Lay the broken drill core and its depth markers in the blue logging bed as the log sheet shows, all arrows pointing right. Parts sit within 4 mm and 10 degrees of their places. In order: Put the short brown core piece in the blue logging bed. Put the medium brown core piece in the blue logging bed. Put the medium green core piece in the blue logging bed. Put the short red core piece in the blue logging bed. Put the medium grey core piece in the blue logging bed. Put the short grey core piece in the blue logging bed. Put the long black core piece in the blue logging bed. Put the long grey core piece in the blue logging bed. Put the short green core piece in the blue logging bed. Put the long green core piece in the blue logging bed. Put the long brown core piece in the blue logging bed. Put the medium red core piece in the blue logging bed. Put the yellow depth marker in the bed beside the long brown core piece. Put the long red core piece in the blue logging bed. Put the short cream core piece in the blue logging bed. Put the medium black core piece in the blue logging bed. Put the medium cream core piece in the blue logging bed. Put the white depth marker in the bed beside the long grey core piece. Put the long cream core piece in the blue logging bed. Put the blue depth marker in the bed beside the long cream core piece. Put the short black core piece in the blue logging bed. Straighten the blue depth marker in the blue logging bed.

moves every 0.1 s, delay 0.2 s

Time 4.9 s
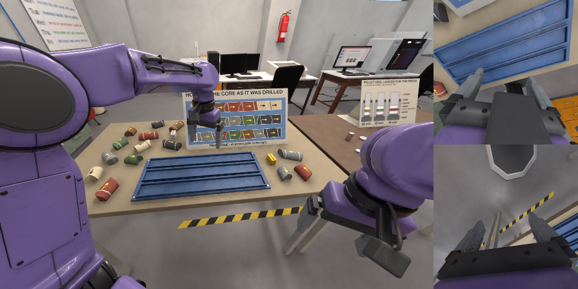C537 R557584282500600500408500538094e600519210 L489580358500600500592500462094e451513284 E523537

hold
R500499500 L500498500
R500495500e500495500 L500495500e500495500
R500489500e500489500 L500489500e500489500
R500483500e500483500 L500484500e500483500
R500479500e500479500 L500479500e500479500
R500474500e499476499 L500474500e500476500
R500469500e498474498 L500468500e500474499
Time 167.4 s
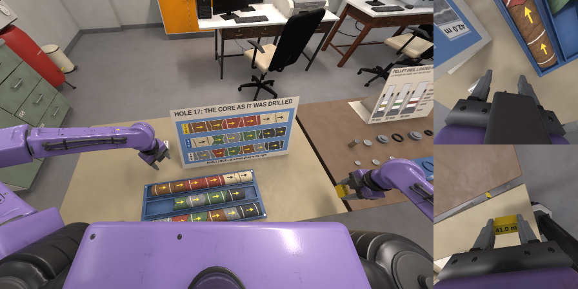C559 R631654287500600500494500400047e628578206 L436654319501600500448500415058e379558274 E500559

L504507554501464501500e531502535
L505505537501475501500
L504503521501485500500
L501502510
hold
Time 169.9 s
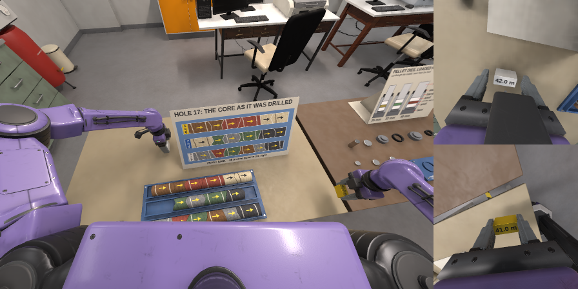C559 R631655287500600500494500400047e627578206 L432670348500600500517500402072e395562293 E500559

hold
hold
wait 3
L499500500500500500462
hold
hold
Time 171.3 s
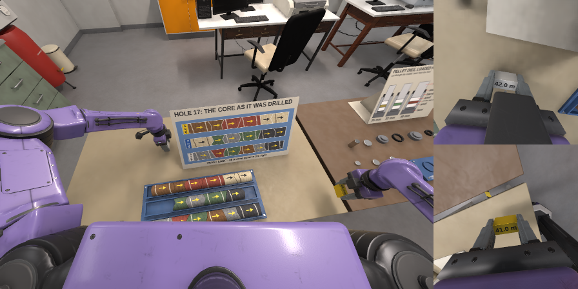C559 R630655287500600500495500400047e628578206 L432671348500600500517500402046e394564293 E500559

R433494531500465500500 L497471496
R429494530500463500500 L492479490
R427494528500463501500 L486485483e483494482
R427495526500463501500 L481490477e478497477
R426495523500463501500 L479493474e477499474
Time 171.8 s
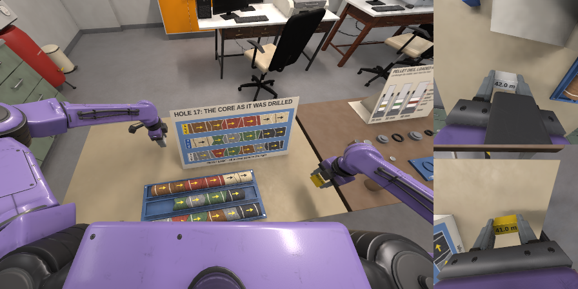C559 R605653299501600500541500409047e633576223 L431657347500600501517501402046e391556288 E500559

R425496521501463501500 L478495474e478500473
R425497519501463501500 L478497474e479501472
R425498517500463501500 L478498474e479505471
R424499515500463500500 L479499473e479507470
R423500512500463501500 L478501473e480511468
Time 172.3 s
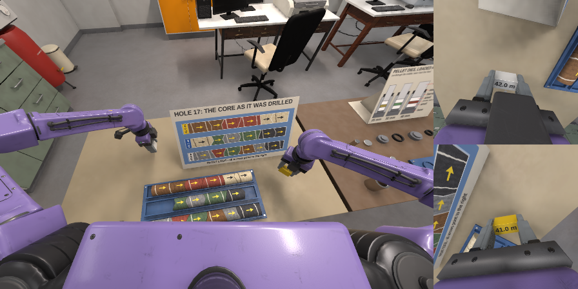C559 R572651309500600500584500446047e633574256 L422653336500600501517501402046e381555276 E500559

R422500510501463501500 L478502473e481513466
R422501507500463501500 L478503473e482517464
R422501505500463501500 L479504473e483522462
R422503503500463501500 L480505475499501501500e485527462
R422503502501463501500 L482506478e489528465
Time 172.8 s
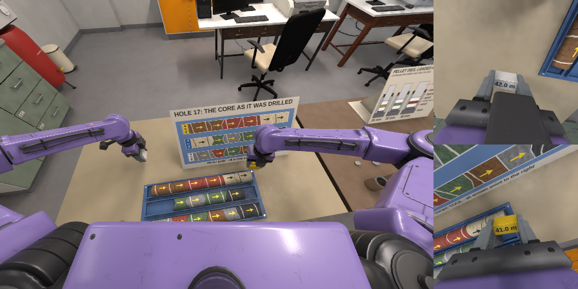C559 R541651313501600500600499495047e614572289 L414654325500600500517500402046e372560261 E500559

R422504500501463501500 L486505483e493524471
R422505498500463501500 L491504488
R422506496500463501500e429517519 L495502493
R423506495500463501500e428518512
R428506493500465502500e434520504
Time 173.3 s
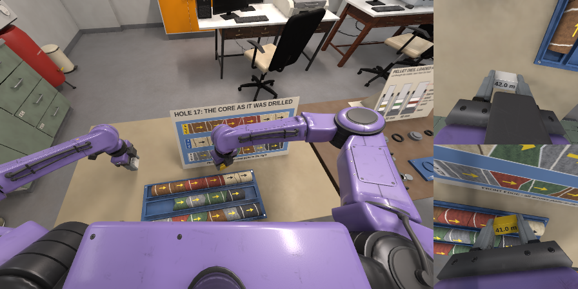C559 R504653313501600500584499555047e584576308 L406656315500600500516500401046e367572246 E500559

R436506493500469502500e441517499
R450505494501476502500e454514496
R465504496501484501500e467509496
R480502498501491501500e482506497
hold
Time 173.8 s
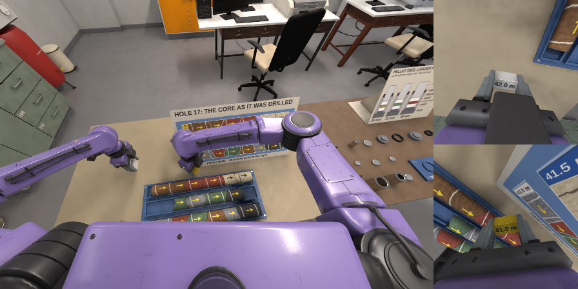C559 R473656310501600500546500589047e555583310 L405657314499600500516500401046e367573245 E500559

hold
hold
hold
R500500500
B500500503
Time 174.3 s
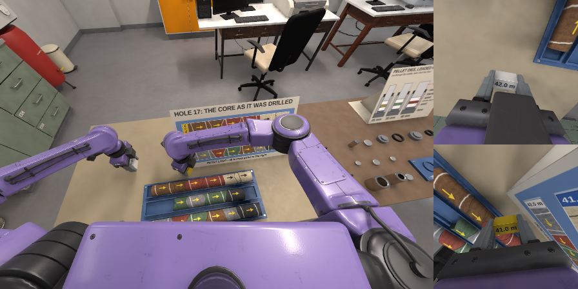C559 R468656309500600500538500592047e550584309 L405656314499600500516500401046e367573245 E500559

B502500513
B503500528
R499498500500499500500 L499498499 B505500543
B506500555
L498499498 B508500565
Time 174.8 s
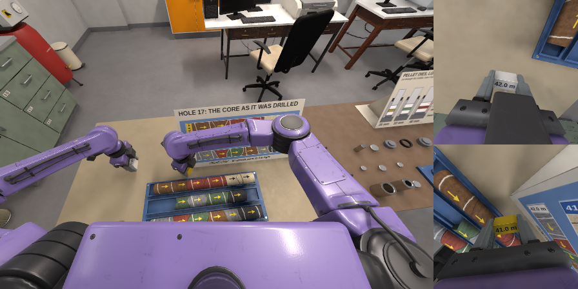C559 R468656309500600500539500592047e550584309 L405656314499600500517500401046e367573245 E500559

R499500499 B509501572
B510501577
B510501579
B509501578
B508501574
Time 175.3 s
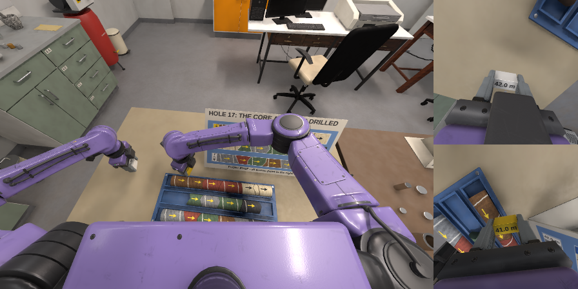C559 R468656309500600500538500593047e552584307 L405656313500600500517500401046e368574247 E500559

B507501566
B506501556
B505500544
B503500530
L502499501 B502500515
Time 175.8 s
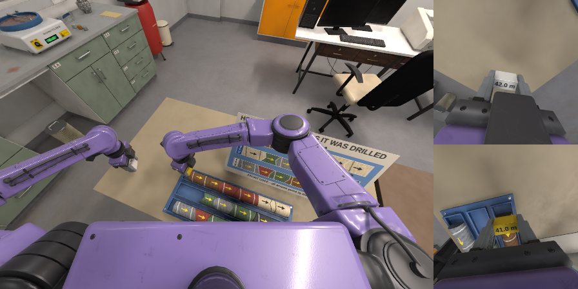C559 R468656309500600500538500593047e552584308 L405656313500600500517500401046e368574246 E500559

R502501500 L502501501
hold
hold
hold
hold
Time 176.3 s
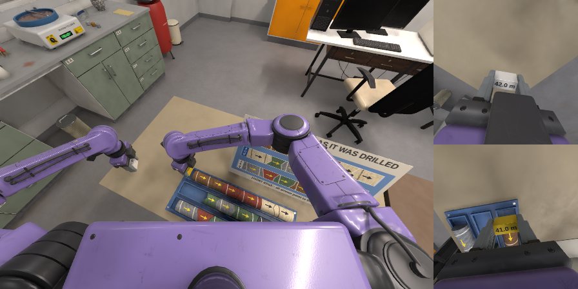C559 R468656309500600500538500593047e550584309 L405656314499600500516500401046e367573245 E500559

R500509500
R501519500500501500500
R503526500
R503525499
R503522499500500500500e500514497
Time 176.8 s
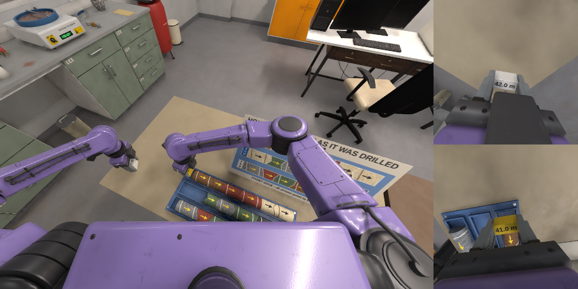C559 R468660309500600500538500592047e550585309 L405656314499600500517500401046e367573245 E500559

R502518499e500513497
R501512500
R500507500
R500503500
hold
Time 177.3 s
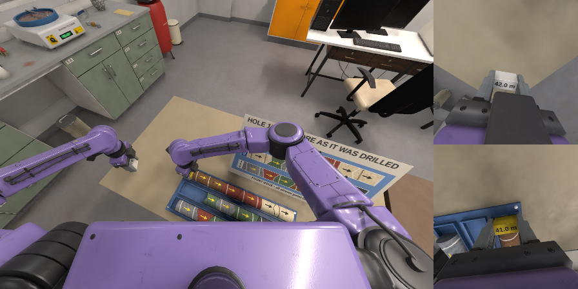C559 R469668309500600500538500592047e550591307 L405656314500600500517500401046e367573244 E500559

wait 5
R501499500
hold
hold
hold
R500500500500500500514
R500500500500500500512
hold
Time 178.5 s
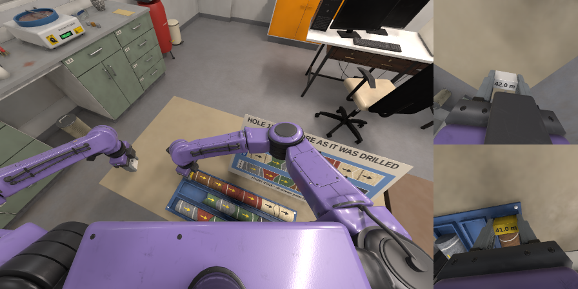C559 R469669309500600500539500592047e550591307 L405656314499600500517500401046e367573244 E500559

hold
R500498500
R500492500
R500484500
R500476500
R501470499e504485504
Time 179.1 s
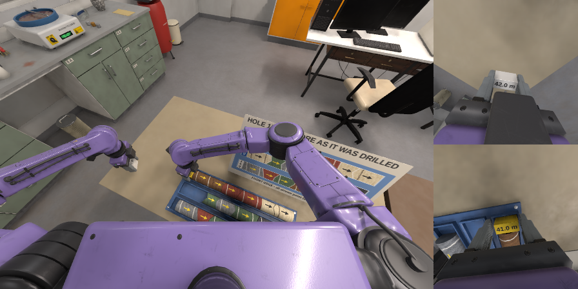C559 R469668309500600500539500592059e550591307 L405656314499600500517500401046e367573244 E500559

R507467501500504500500e510481505
R516466501500509500500e518479505
R532462504500518499500e532471506
R546457505500526499500e544463505
R558452507501532499500e555458501
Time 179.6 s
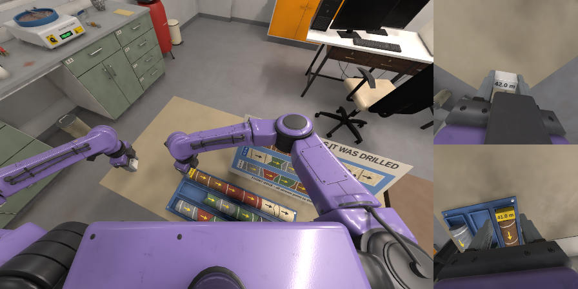C559 R471656309500600500542500591059e554583310 L405656314500600500516500401046e367573245 E500559

R562450506501534499500e559455494
R563449506500535499500e559455487
R563449506499536498500e559456480
R563448507499536498500e557459474
R564449506500536498500e554463468
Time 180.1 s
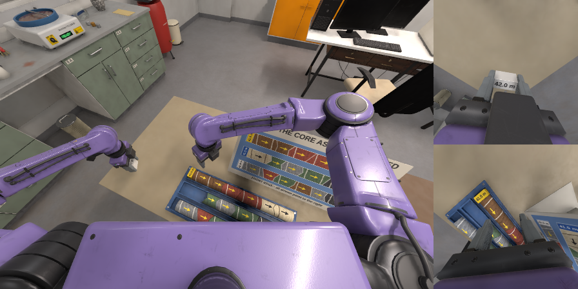C559 R494634312500600502578498563059e577565309 L405656314500600500517500401046e367573244 E500559

R564451506500535498500
R566453506499535498500
R568456507499536498500
R571460507499536498500e545487451
R574467507499536498500e542497451
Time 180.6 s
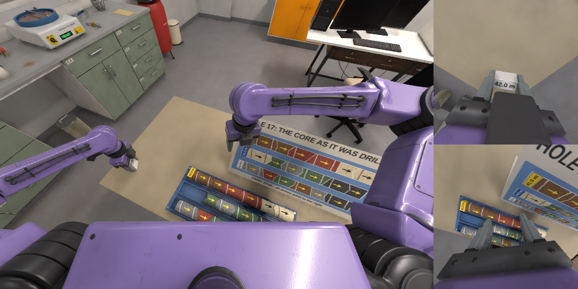C559 R523612316502600501599497513059e602549295 L405656314500600500516500401046e367573245 E500559

R576473507498535498500e539506452
R578480507498536498500e534511453
R580485508498536498500e529516456
R581491508499536498500e525520459
R581494508499535498500e521523463
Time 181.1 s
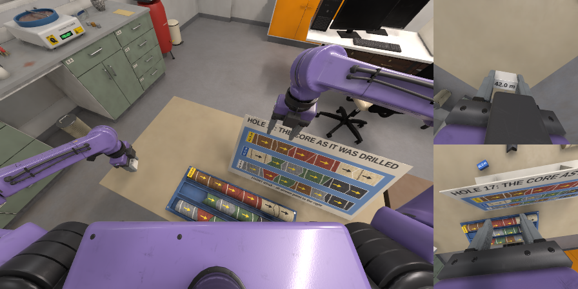C559 R555598319504600498591496459059e622548273 L405656314500600500516500401046e367573245 E500559

R581496508498535498500e516522469
R581497508498536498500e512521474
R581497508498536498500e508518481
R581497508498536498500
R581497508498535498500
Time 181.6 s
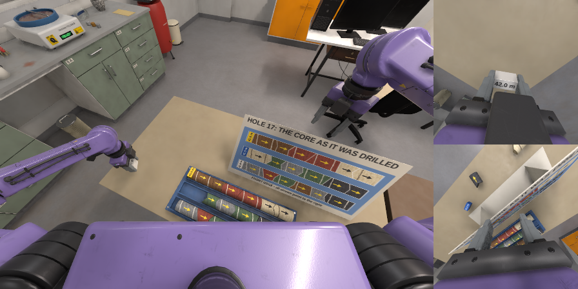C559 R590594323503600494557494418059e631558257 L405656314500600500517500401046e367573245 E500559

R581497508498536498500
R581497507499536498500
R580497507499535499500
R573497506499531499500
R562498506499527499500
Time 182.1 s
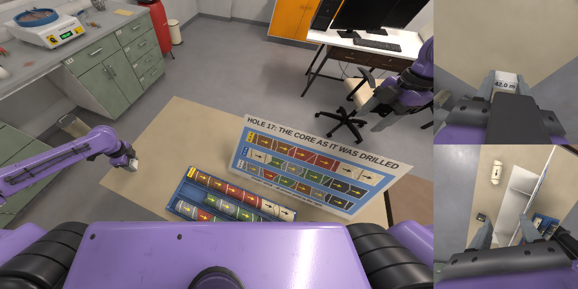C559 R626593327500600491505491401059e633562252 L405656314500600500517500401046e367573244 E500559

R545498505499520499500
R530499503499514499500
R515499501
hold
hold
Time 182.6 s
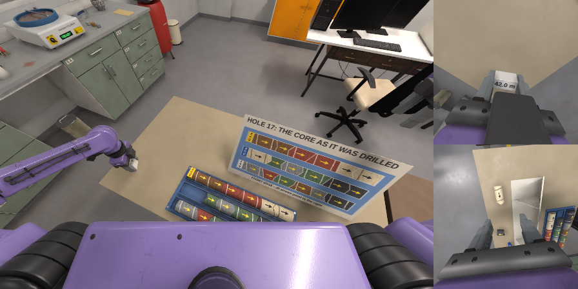C559 R650592330495599490468489406059e631557257 L405656314499600500517500401046e367573244 E500559

hold
hold
hold
Re499493499
R500500500e497486497
Re496480498
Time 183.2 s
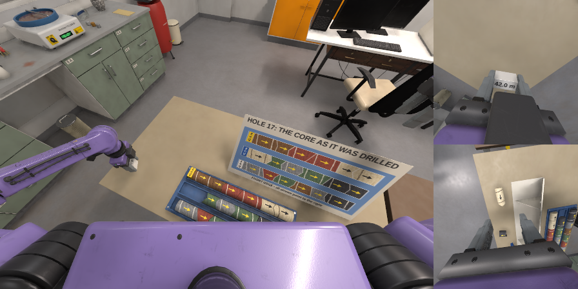C559 R652592330496599490466489407059e631557258 L405656314499600500517500401046e367573244 E500559

Re495480497
Re493477498
Re491475499
Re489472500
Re487471502
